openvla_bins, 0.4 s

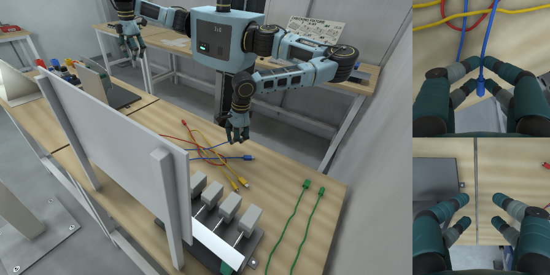R -308 -352 871, -2 77 64, 80 40 -45, 29, tips 19 -23 131, 19 22 131, -19 23 131, -19 -23 131. L 110 7 776, -3 77 64, -34 -61 72, 1, tips 19 9 130, 19 -8 130, -19 -12 131, -19 11 131. Base. Camera 1360, 2 -77 -64

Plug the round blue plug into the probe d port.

128 128 128 128 128 128 67 128 128 128 128 128 128 128 128 128 128 128 128 123 120 116 129 84 92 0 128 128 128 128 128 128 128 128 128 128 128 128 128 128 128
